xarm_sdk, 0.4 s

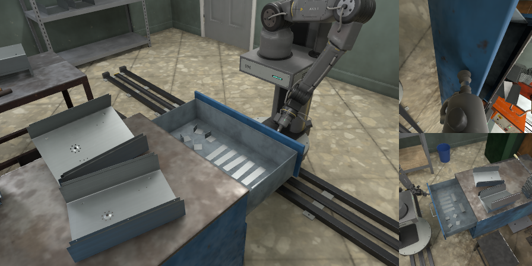R 325 230 119, 72 1 -69, 64 37 67, 40. Camera 1137 733 843, -51 -62 -60, -75 66 -4
arm.set_servo_cartesian([325.2, 230.4, 118.6, 135.7, 15.2, 105.8])
arm.set_gripper_position(850)

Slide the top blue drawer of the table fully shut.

arm.set_servo_cartesian([396.7, 230.8, 119.5, 133.9, 15.3, 105.4])
